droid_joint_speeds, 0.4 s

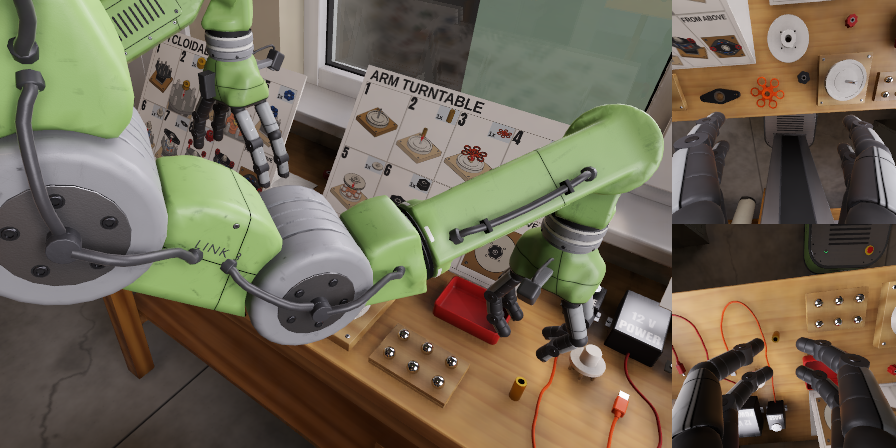R joints 26 -5 46 64 130 134 14, 463 -383 921, -1 0 -100, 0 100 0, 34, tips 18 -29 146, 18 21 145, -18 21 145, -18 -21 146. L joints -24 -36 80 73 111 158 -135, 384 61 1016, 0 0 -100, 0 -100 0, 126, tips 18 74 147, 18 -74 147, -18 -74 147, -18 74 147. Torso joints 811. Base. Camera -8 -455 1389, 61 50 -62, 66 -75 4

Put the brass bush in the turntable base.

[0.00, 0.30, -0.33, -0.17, 0.23, -0.36, 0.23, 0.71, 0.000, -0.002, 0.003, 0.000, 0.015, 0.006, 0.000, 0.015, 0.006, 0.000, -0.015, 0.006, 0.00, 0.00, 0.00, 0.00, 0.00, 0.00, 0.00, 0.00, 0.000, 0.000, 0.000, 0.000, 0.000, 0.000, 0.000, 0.000, 0.000, 0.000, 0.000, 0.000, 0.000, 0.000, 0.000, 0.000]
